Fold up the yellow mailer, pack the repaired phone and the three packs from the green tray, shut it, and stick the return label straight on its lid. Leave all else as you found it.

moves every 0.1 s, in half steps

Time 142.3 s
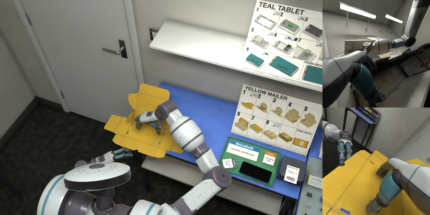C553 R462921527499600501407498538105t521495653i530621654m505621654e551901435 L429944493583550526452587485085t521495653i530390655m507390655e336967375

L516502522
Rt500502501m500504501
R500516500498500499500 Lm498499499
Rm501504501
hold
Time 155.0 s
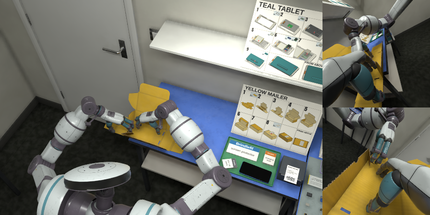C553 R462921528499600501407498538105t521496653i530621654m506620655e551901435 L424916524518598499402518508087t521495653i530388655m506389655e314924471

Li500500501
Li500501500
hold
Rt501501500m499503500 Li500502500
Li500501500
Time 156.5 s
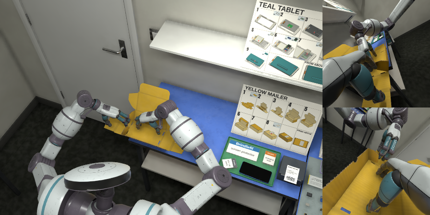C553 R462921528499600501407499538104t521496653i530621654m506621654e551901435 L417913534522597497403523513086t521495653i530389655m506389655e315922473

L448496532498504496500
Rt501500500 L448498532500506494500
L447500533499506492500
L447504533497504492500
L444504533497504492500
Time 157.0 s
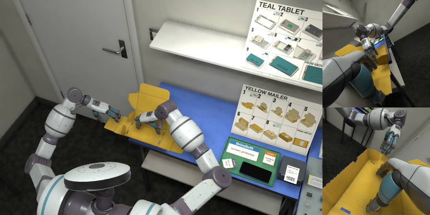C553 R462921528499600501407498538105t521496653i530621654m506621655e551901435 L403912541529596495406529517086t521495653i530389655m506389655e310920472

L460504524
L481504513500502497500
Rt501500500
hold
hold
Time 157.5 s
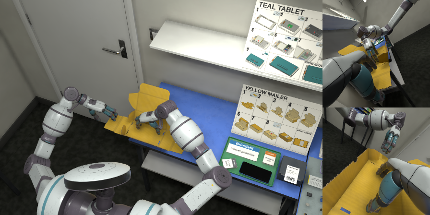C553 R462921528499600501407498538105t521496653i530621654m506621655e551901435 L400912543531595494407531518086t521495653i530389655m506389655e309920471

R499496502t500502500i500497500m500499500 L478512513498500490500
R500478500t500506500i500493500m500495500 L456524523496502478500
R504476493t500509500i500491500m500490500 L442536529494502471500
R512486484t500510500i500490500m500488500 L441538528492502469500
R520500475t500511500i500489500m500488500e523496477 L444536528493502472500
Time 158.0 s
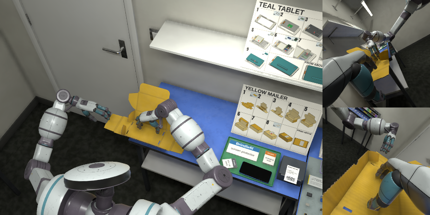C553 R463917526499600500407499538084t522506653i530610654m506610655e552900434 L389918549549586490415550518086t521495653i530389655m506389655e309925466

R522504474500502500500t500511500i500489500m500489500 L448534529493504472500
R520504477t500511500i500489500m500489500 L448532529494504473500
R517504480t500510500i500489500m500489500 L452534527493502472500
R517502480t500509500i500490500m500489500 L474546514493500472500
R516504479t500508500i500495500m500495500 L500558503493500472500
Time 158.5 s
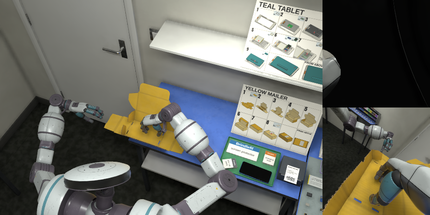C553 R468918520499600501408499539052t522521653i530593655m506593655e557900428 L380927554569570484431571515086t521495653i530389655m506389655e314930465

R512508486t500502500i500496500m500496500 L518566497495500472500
R505512494t500502500 L521568497495500472500
R500514500499500502500t500503499i500497499m500497499 L519572493493500472500
R500514500t500512498i500492499m500495499 L519568490491502474500
R500512500t500501500i500501500m499500500 L533548484495502482500
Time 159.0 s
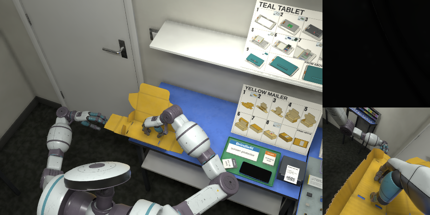C553 R469920519499600500408499539040t522528652i530586654m506588654e559901426 L385943552584550480451586511086t521495653i530389655m506389655e325941461

R500514500m500501501 L548526481498500490500
R499514502 L555514479501500496500
Rt500497501m500501500 L551514481500500497500
Rt500496501 L533510489
Rm500501500 L514506496498500499500
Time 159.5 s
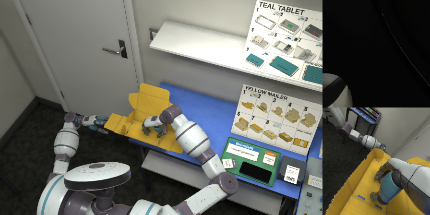C553 R469920519499600500408499539043t522527653i530591654m506590654e558901427 L396946548586547480454588511086t521495653i530389655m506389655e332947457

Rt499496501
hold
Rt499496501
L499494502
Rt499495501 L499482502500500503500e484494500
L500470500502500504500
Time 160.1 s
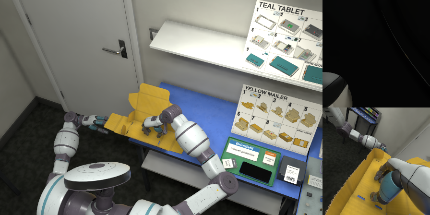C553 R469920519500600500408500539044t522527653i530591654m506591655e558901427 L396944548586547480454588511086t521495653i530389655m506389655e331947457

L500464497500500506500
Rt499494501 L503466497500500506500
L501468498500500506500m499500499
L500470500503500505500
L497468500502500507500
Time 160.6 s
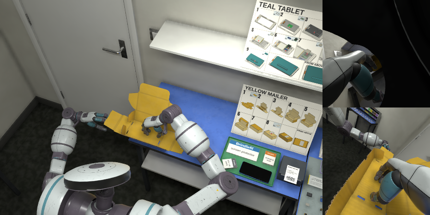C553 R469920519500600500408500539044t521526653i530591654m506591655e558901427 L396936547583552481449585512085t521495653i530389655m505390654e327945457

L497468500502500507500
Rt499493500 L500468500500500506500
L503468500500500506500
L506466500502500507500m501499500
L507466498503500508500
